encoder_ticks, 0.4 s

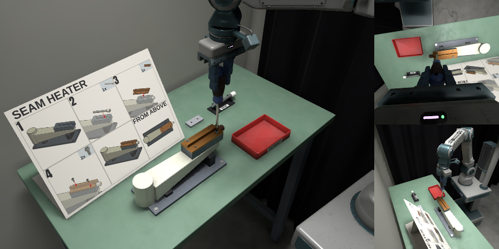R joints -6 14 34 83 -8 85 -144, 454 258 274, 1 0 -100, -7 100 0, 31. Torso joints 430. Camera -62 712 730, 62 -43 -66, -57 -82 -1
1976,2211,2436,2993,1954,3011,412,31,430

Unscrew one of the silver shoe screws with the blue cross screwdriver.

1948,2208,2401,2973,1965,3032,651,22,430
